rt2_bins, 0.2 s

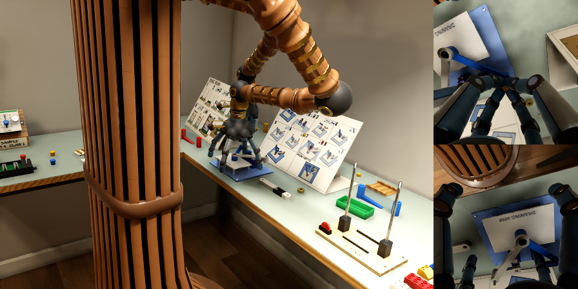R 372 90 61, -3 0 -100, 90 44 -2, 195, tips 0 -110 179, 109 0 179, 1 111 178, -110 0 179. L 498 193 101, 1 0 -100, -31 95 0, 9, tips 0 13 178, 14 -1 178, 0 -15 178, -14 -1 178. Base. Camera -525 -964 652, 57 74 -36, 80 -59 4

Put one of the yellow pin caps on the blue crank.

0 128 128 128 128 128 128 12 128 128 128 128 128 128 128 128 128 128 128 128 128 128 127 128 129 127 255 128 128 128 128 128 128 128 128 128 128 128 128 128 128 128
